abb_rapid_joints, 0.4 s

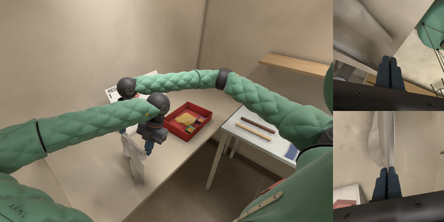R joints 88 21 -86 101 95 -79 -119, 712 140 186, -6 26 -96, -31 91 27, 2. L joints 97 38 -95 130 -83 101 27, 539 108 184, -5 27 -96, -91 -41 -7, 2. Torso joints 622. Base. Camera 150 325 701, 64 -50 -58, -60 -80 3
T_ROB_R: MoveAbsJ [88.3,20.9,-85.6,100.9,94.6,-79.4,-118.7], vmax, fine, tool0;
T_ROB_R: g_MoveTo 2.0;
T_ROB_L: MoveAbsJ [97.2,38.4,-95.2,130.3,-83.3,101.4,26.5], vmax, fine, tool0;
T_ROB_L: g_MoveTo 1.7;
Set_torso [621.6];
Set_base [0.0,0.0,0.0];

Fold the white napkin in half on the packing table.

T_ROB_R: MoveAbsJ [82.8,28.6,-86.2,103.7,91.9,-73.7,-124.7], vmax, fine, tool0;
T_ROB_R: g_MoveTo 1.7;
T_ROB_L: MoveAbsJ [95.8,27.9,-102.1,124.0,-85.7,98.5,30.6], vmax, fine, tool0;
T_ROB_L: g_MoveTo 0.0;
Set_torso [625.4];
Set_base [0.1,-0.1,0.0];
